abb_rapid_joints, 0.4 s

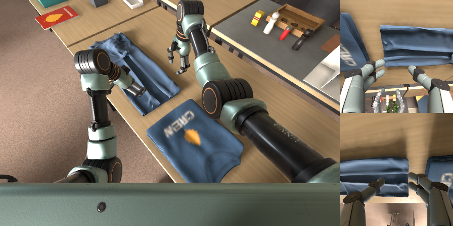R joints 59 -18 44 -1 -100 159, 661 -27 954, 2 16 -99, -81 -58 -11, 49, tips 0 -34 146, 12 32 147, -12 33 147. L joints 17 -7 113 12 -106 -135, 547 138 956, 38 -31 -87, 76 64 11, 50, tips 0 34 146, 12 -33 147, -12 -33 147. Torso joints 726. Base. Head 0 60. Camera 122 0 1470, 49 0 -87, 0 -100 0
T_ROB_R: MoveAbsJ [58.8,-17.8,43.7,-0.8,-99.7,158.9], vmax, fine, tool0;
T_ROB_R: g_MoveTo 49.2;
T_ROB_R: Set_thumb [0.0,-33.7,145.7];
T_ROB_R: Set_index [11.5,32.4,146.9];
T_ROB_R: Set_middle [-11.5,32.6,146.8];
T_ROB_L: MoveAbsJ [17.3,-7.0,113.0,11.6,-106.3,-135.3], vmax, fine, tool0;
T_ROB_L: g_MoveTo 49.6;
T_ROB_L: Set_thumb [0.0,34.0,145.6];
T_ROB_L: Set_index [11.5,-32.8,146.8];
T_ROB_L: Set_middle [-11.5,-32.7,146.7];
Set_torso [726.2];
Set_base [0.0,0.0,0.0];
Set_head [0.0,60.2];

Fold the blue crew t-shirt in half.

T_ROB_R: MoveAbsJ [58.8,-17.9,43.6,-0.8,-99.7,159.0], vmax, fine, tool0;
T_ROB_R: g_MoveTo 49.8;
T_ROB_R: Set_thumb [0.0,-33.8,145.7];
T_ROB_R: Set_middle [-11.5,33.0,146.9];
T_ROB_L: MoveAbsJ [17.3,-6.8,113.0,11.9,-106.3,-135.1], vmax, fine, tool0;
T_ROB_L: Set_thumb [0.0,34.3,145.6];
T_ROB_L: Set_index [11.5,-32.5,146.8];
T_ROB_L: Set_middle [-11.5,-33.0,146.8];
Set_base [-6.4,-54.5,3.3];
Set_head [0.0,60.1];
